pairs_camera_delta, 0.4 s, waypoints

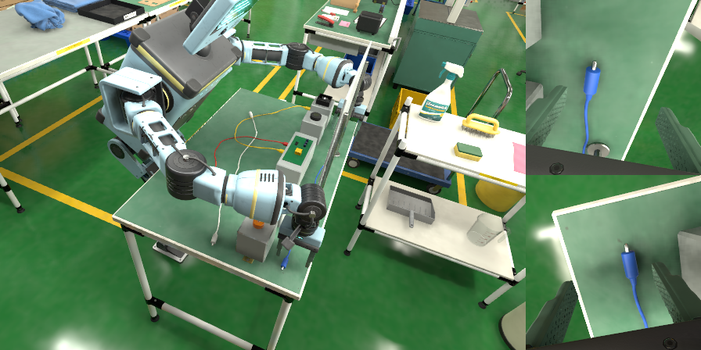R 87 229 894, -14 78 61, -93 -32 20, 75. L 351 -195 1381, -17 83 54, 92 33 -21, 89. Base. Camera 816, 10 -72 -69

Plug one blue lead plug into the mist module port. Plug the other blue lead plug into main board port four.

R: position x=-4 y=+24 z=+21 rotation rx=+0.1 ry=+0.1 rz=+0.0 | L: position x=-6 y=+23 z=+14 rotation rx=-0.2 ry=-0.3 rz=+0.3 grip=-8
